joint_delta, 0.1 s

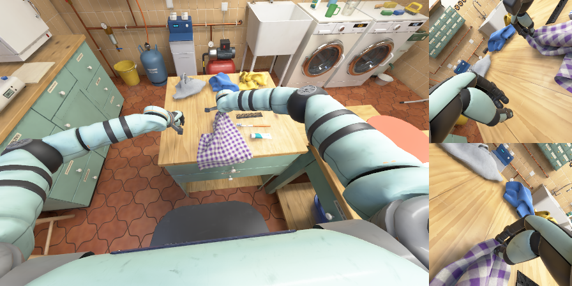R joints 79 26 -98 59 63 -55 100, 633 -99 856, 3 0 -100, 99 -13 3, 0, tips 9 41 101, 18 45 104, 2 47 106. L joints 58 45 -69 98 48 -62 76, 536 104 894, 9 -4 -100, -94 32 -10, 9, tips 12 -29 104, 17 -50 105, 3 -50 105. Torso joints 308. Base. Head -6 54. Camera 99 -7 1422, 52 -6 -85, -10 -100 1

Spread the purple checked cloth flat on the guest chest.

R500501500501500499501500t506515492i498487494m502491495 L491531492590488497493509t500507500i500493500m500493500 B500500500
